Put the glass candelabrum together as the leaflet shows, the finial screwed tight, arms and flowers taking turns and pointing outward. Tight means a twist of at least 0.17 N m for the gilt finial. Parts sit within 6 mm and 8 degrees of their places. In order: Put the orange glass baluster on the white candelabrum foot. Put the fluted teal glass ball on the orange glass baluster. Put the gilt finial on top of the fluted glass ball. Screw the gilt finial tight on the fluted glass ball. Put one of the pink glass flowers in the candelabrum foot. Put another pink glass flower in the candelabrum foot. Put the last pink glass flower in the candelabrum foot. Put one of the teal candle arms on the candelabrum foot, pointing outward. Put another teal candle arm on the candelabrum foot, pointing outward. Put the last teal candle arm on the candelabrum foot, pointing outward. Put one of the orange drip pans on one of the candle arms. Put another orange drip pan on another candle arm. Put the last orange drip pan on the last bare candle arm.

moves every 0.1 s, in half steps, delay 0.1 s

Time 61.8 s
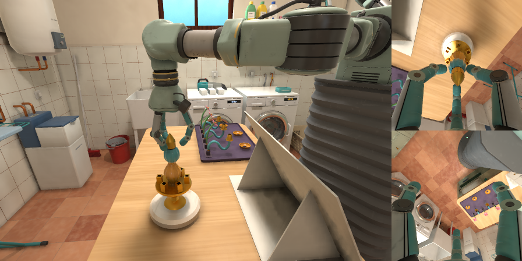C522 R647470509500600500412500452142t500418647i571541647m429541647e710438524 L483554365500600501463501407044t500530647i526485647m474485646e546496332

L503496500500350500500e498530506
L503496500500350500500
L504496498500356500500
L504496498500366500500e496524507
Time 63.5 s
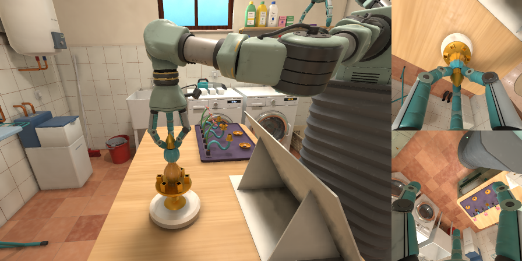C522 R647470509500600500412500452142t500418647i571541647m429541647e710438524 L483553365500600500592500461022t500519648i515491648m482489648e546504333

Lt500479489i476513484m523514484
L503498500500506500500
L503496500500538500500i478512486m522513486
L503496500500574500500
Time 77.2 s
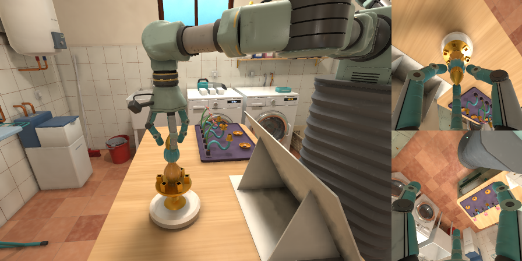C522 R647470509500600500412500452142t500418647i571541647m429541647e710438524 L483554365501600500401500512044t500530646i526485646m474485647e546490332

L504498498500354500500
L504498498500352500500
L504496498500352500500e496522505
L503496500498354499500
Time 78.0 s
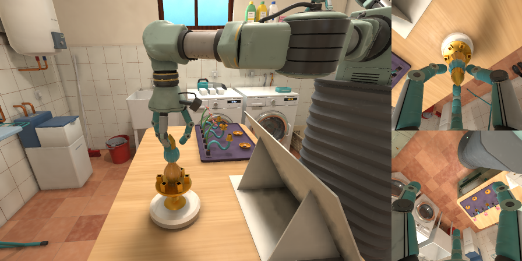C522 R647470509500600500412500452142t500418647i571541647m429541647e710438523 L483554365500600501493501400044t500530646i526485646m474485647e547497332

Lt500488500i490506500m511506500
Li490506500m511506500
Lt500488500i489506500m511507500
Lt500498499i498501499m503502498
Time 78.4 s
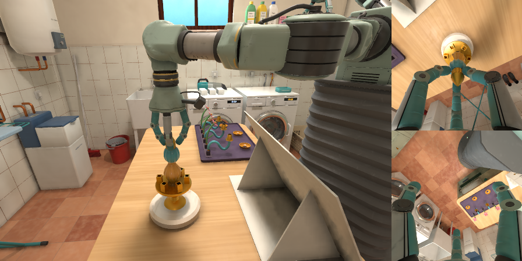C522 R647470509500600500412500452142t500418647i571541647m429541647e710438524 L483554364500600500505500400025t500521647i518490647m482489647e547498332

L504498501t500489494i489506493m514509491
Lt500480488i478513484m525515482
Lt500475485i474515480m529518477
L504494501500506500500t500476486i475514482m528517479
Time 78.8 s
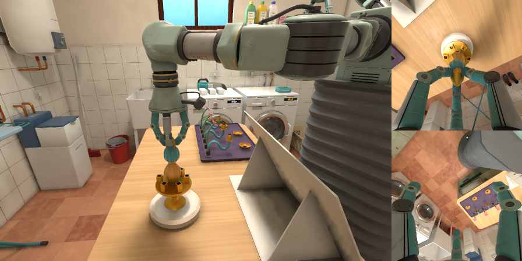C522 R647470509500600500412500452142t500418647i571541647m429541647e710438524 L483554364500600500505500400020t500519646i514492645m484491646e547498332

L504494501500534500500
L504494501500570500500t500477487e497494503
L504494501502604501500m528516480
L504494501502622501500
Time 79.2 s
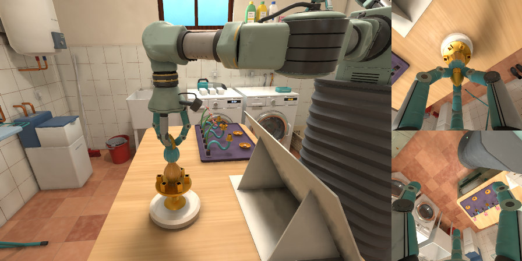C522 R647470509500600500412500452142t500418647i571541647m429541647e710438524 L483554364500600500482500402019t500518646i514491645m484492646e546497332

L504494501500632500500e499480502
L504496501500636500500
L506496502500638500500i477515483m529514480
L506496502500638500500e496482505
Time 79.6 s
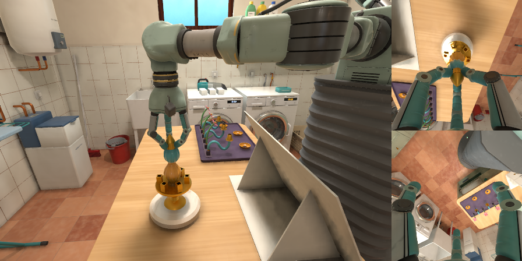C522 R647470509500600500412500452142t500418647i571541647m429541647e710438524 L483555364500600500419500441019t500518646i514491645m484492646e547494332

L506496502500636500500
L506496502501636498500
L506496502501636498500e496486505
L504496501501636498500
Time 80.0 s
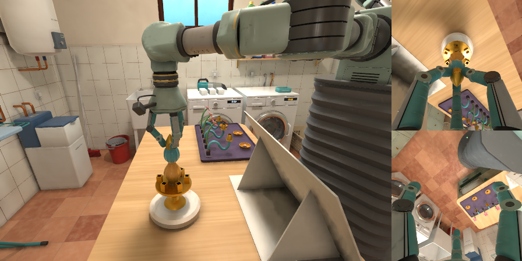C522 R647470509500600500412500452142t500418647i571541647m429541647e710438524 L483555364500600500401500515019t500518646i515492645m485491645e546491332

L506496502500628500500
L506496502500614500500
L506496502500578500500
L504496501500542500500e497500503
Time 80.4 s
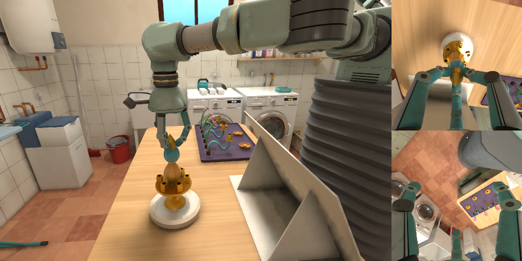C522 R647470509500600500412500452142t500418647i571541647m429541647e710438524 L483555364500600499435501576019t500518645i516491645m485491645e546488333

hold
hold
Li475516482
hold
L506496502501512498500
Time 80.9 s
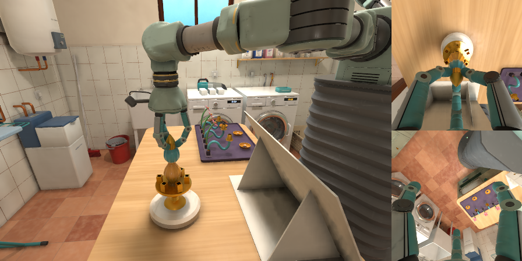C522 R647470509500600500412500452142t500418647i571541647m429541647e710438524 L483555364500600499444501583019t500518645i515491645m485491645e546488333

L506496502501534498500
L506496502500552500500
L506496502500564500500
L506496502500568500500e497496503
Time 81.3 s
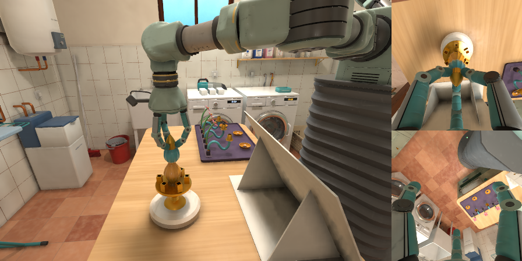C522 R647470509500600500412500452142t500418647i571541647m429541647e710438524 L483555364500600499457501590019t500518645i515491645m485491645e546487333

L504496501500568500500
L504496501500556500500
L506496502500536500500
Li477519482
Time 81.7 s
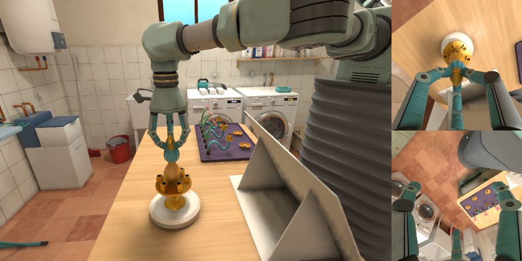C522 R647470509500600500412500452142t500418647i571541647m429541647e710438524 L483555364500600499493501600019t500517645i514490645m484492646e546486333

Lm530512479
hold
hold
L504496501501524498500t500479488i478521482m530511480
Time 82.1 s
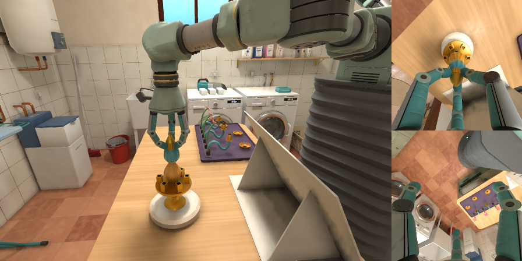C522 R647470509500600500412500452142t500418647i571541647m429541647e710438524 L483555364500600499500501600019t500517645i514489645m484493645e546486333

L504496501501546498500
L504496501501564498500e496498505
L504496501500566500500m531510479
L506496502500550500500
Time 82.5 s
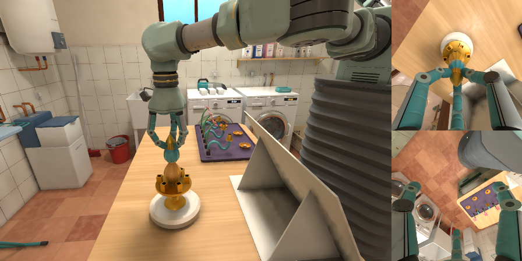C522 R647470509500600500412500452142t500418647i571541647m429541647e710438524 L483555364500600499519501598019t500517645i514489645m484493645e546485333

hold
Li479524482m532509479
hold
hold
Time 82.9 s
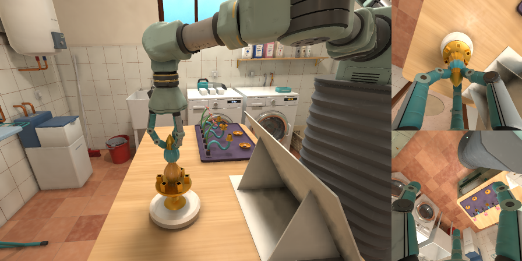C522 R647470509500600500412500452142t500418647i571541647m429541647e710438524 L483555364500600499539501592019t500517645i513488645m484493645e546485333

Lt500484491i481517486m523510486
Lt500494497i494507496m509502496
Lt500501500i501500500m500499500
Lt500502500i502500500m499498500
Lt500504500i503500500m499498500
Lt500505500i503500500m498498500
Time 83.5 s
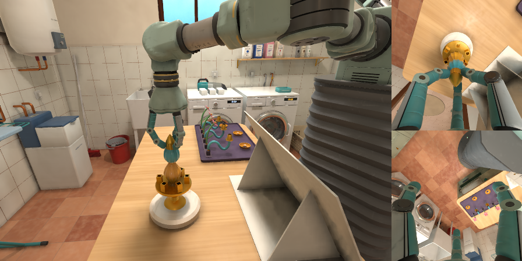C522 R647470509500600500412500452142t500418647i571541647m429541647e710438524 L484555365500600499540501592024t500518645i515485645m481492646e546485333

Lt500506501i506501501m496496500
Lt500505501i507501501
L503496497i506501501
Lt500502501i503501501
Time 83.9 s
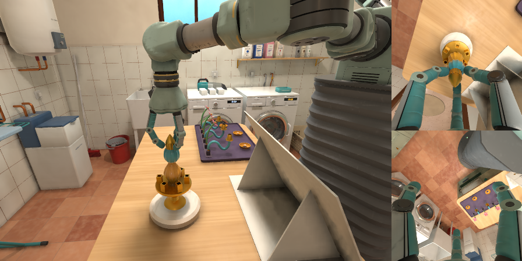C522 R647470509500600500412500452142t500418647i571541647m429541647e710438524 L484555365500600499540501592034t500525646i520486646m478488646e546485333

L503492497t500503500i502500500m498498500
L504480498t500502500
L503462500t500503500i502499500m497498500
L504442501i502499500
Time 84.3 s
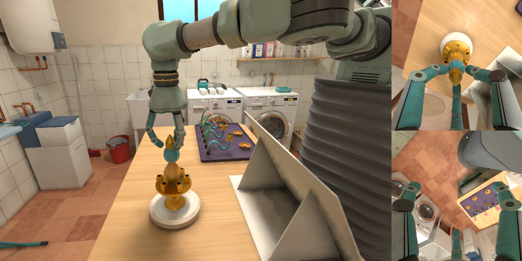C522 R647470509500600500412500452142t500418647i571541647m429541647e710438524 L484554365500600499540501592039t500528646i524486646m476486646e546484333

L506430505502500501500
L515438523502498504500e505488497
L527456546503494505500t500502500i502499500m498499500e503500497
L542480577505488510500i502499500e505510494
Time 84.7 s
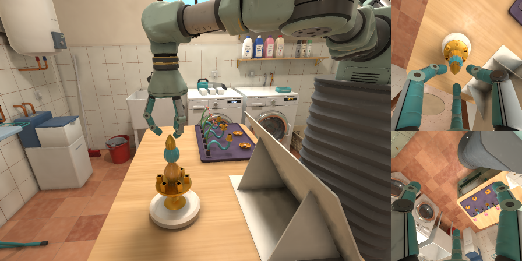C522 R647470509500600500412500452142t500418647i571541647m429541647e710438524 L484544366499600500540501592044t500530646i526485646m474485646e547481333

L552496599505484512500t500504500i503498500m497498500e498518499
L562508615507482514500e490526505
L566514624507482514500t500504500i503498500m497498500
L567520625508482515500t500502500
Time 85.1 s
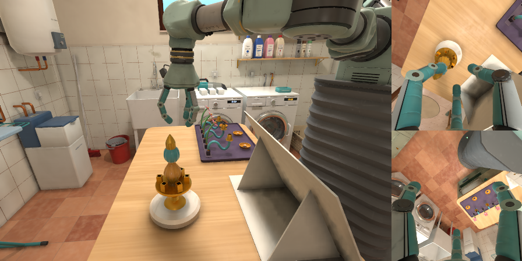C522 R647470509500600500412500452142t500418647i571541647m429541647e710438524 L491543381493600502533501595050t500533646i528483647m471483646e548484332

L566524627508482515500t500503500i503499500m497499500
L567524625510480513500
L566524627510480513500t500503500i503498500m497499500
L567526625511482512500e446524567
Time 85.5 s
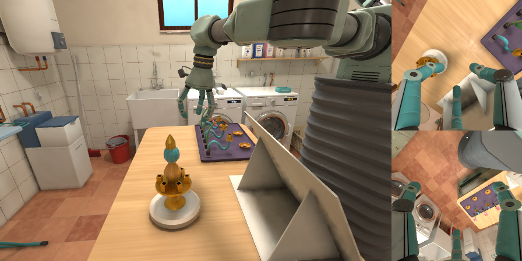C522 R647470509500600500412500452142t500418647i571541647m429541647e710438524 L502547402484599505522499597057t500537646i531482647m468482646e543487336

L567526625512482513500t500503500i503498500m497498500
L567528625512482513500
L567526625512482513500t500502500i502499500
L564528625512482513500
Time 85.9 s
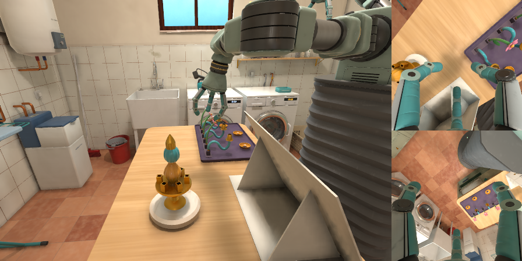C522 R647470509500600500412500452142t500418647i571541647m429541647e710438523 L512552423476597508512494599064t500540646i534480647m466480646e534491348

L563532624512482513500
L558532617511482512500
L553532605509484511500e463530636
L541530585509488508500
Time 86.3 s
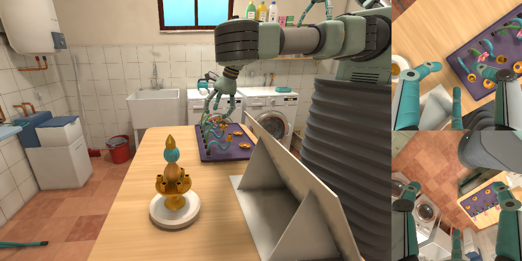C522 R647470509500600500412500452142t500418647i571541647m429541647e710438523 L522557444468594512502489599065t500541646i535479647m465480646e524496370

L529526564508492506500
L518524544506494505500
L509520526
L503514515
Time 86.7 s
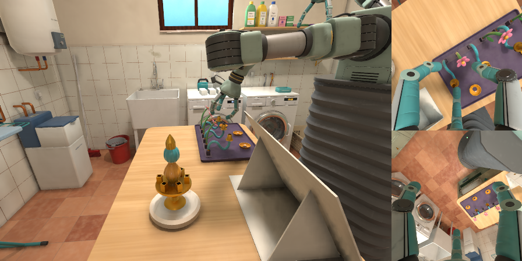C522 R647470509500600500412500452142t500418647i571541647m429541647e710438524 L527562457463592513497484599065t500541646i535479647m465480646e521500385

L502510507
L500506503
hold
hold
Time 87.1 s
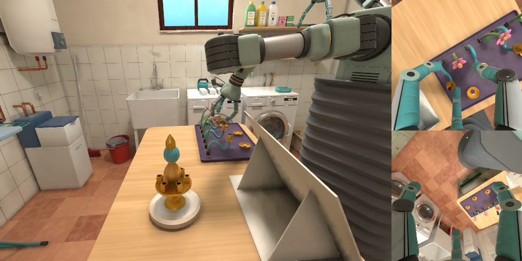C522 R647470509500600500412500452142t500418647i571541647m429541647e710438524 L527565459463592514496484599065t500541646i535479647m465480646e520501388

hold
hold
hold
hold
L501498498
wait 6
L497510500
L489526501
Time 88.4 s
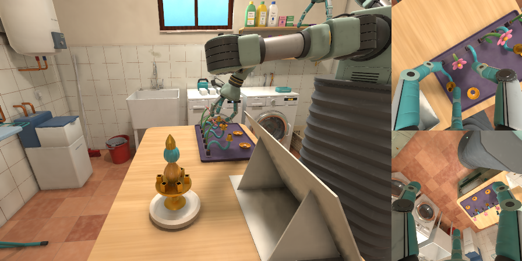C522 R647470509500600500412500452142t500418647i571541647m429541647e710438524 L527565459463592514496484599065t500541646i535479647m465480646e520501387

L479546503
L474558506
L472560508t500494499i493505499m507504499
L472556508t500497500i497502500m503501500
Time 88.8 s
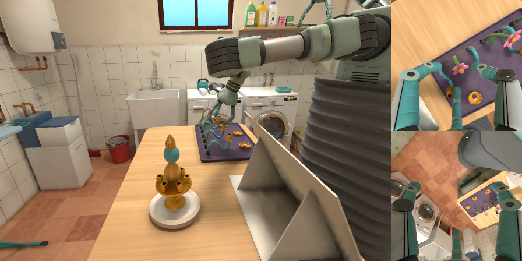C522 R647470509500600500412500452142t500418647i571541647m429541647e710438524 L524572460463592514496484599065t500541646i535479647m465480646e521504387

L474548506t500496500i496502500m504502500
L475540505t500493501i493504501m506504501
L479530503t500496500i498501500m502501500
L482524503t500492498i490506497m510506497
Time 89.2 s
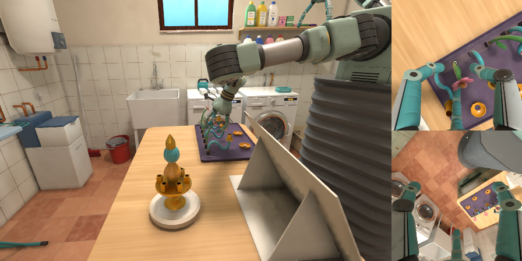C522 R647470509500600500412500452142t500418647i571541647m429541647e710438524 L518581461463592514496484599053t500535646i530483647m470483646e521508388

L487514502t500497500i497502500m503502500
L494508500t500490501i491505501m509505501
Lt500491501i492505501m508504501
L501498498t500488500i490506500m510506500
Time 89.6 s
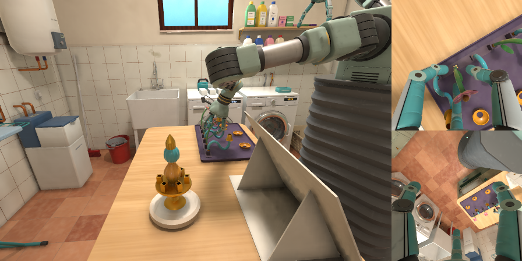C522 R647470509500600500412500452142t500418647i571541647m429541647e710438524 L516585462463592514496484599038t500527646i523487647m477487646e521509389

Lt500495499i494503498m505503498
Lt500489495i486508492m514508493
Lt500496500i496502500m503502500
Li500500503
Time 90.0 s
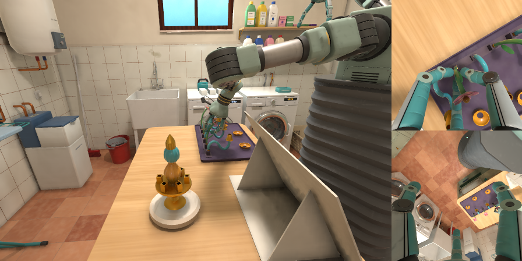C522 R647470509500600500412500452142t500418647i571541647m429541647e710438524 L515585462463592514496484599012t500515645i511493644m488493644e521509389

Lt500499500i499501500m502501500
Lt500486492i482510488m518510489
Lt500477486i472516477m528516478
Lt500477486i473516477m528516477
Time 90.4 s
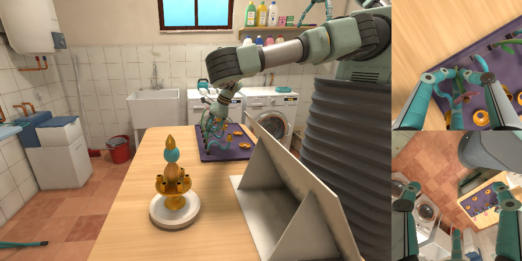C522 R647470509500600500412500452142t500418647i571541647m429541647e710438524 L515585462463592514496484599005t500511645i508495644m491495644e521509389

Li474515478
L506490500
L506482500
L504472501
L503464500
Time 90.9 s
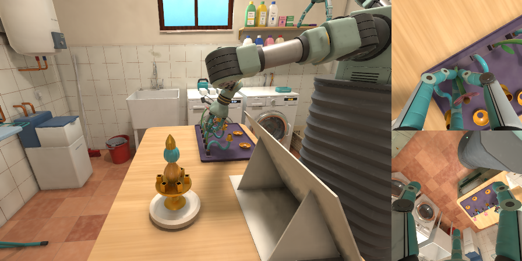C522 R647470509500600500412500452142t500418647i571541647m429541647e710438524 L515585462463592514496484599003t500510644i507496644m492495644e521509388

L504462498
L504462498
L503470500
hold
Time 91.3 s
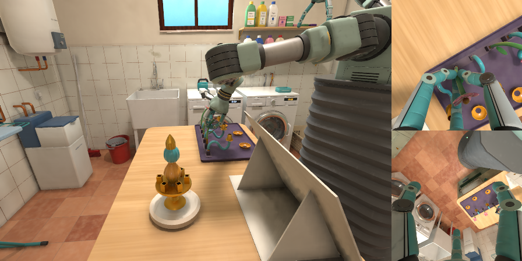C522 R647470509500600500412500452142t500418647i571541647m429541647e710438524 L516579462462592514496483599003t500510644i507496644m492495644e521506388

L503490500
hold
Li475515479m526517477
hold
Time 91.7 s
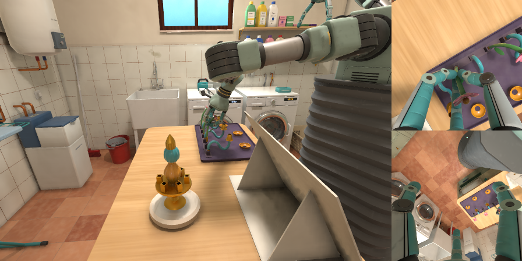C522 R647470509500600500412500452142t500418647i571541647m429541647e710438524 L516577462463592514496484599003t500510644i507496644m492495644e521506387

L503494497
L501482493500498500500
L499468483500494500500
L490454460500486497500
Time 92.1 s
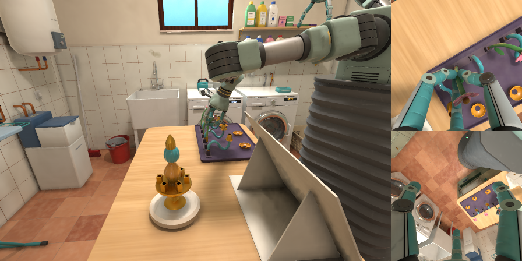C522 R647470509500600500412500452142t500418647i571541647m429541647e710438524 L516577462463592514496484599003t500510644i507496644m492495644e521505387

L482448432501478496500
L474448407501470496500
L471450389500464494500
L469454379500460494500
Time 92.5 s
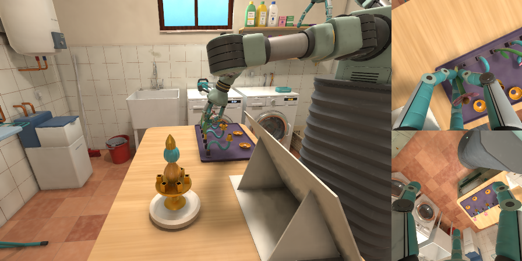C522 R647470509500600500412500452142t500418647i571541647m429541647e710438524 L513569452463592510485483597003t500510644i507496644m492495644e522501378

L467458375500460494500
L467460375498460496500
L466462377498458496500
L467464375497458497500
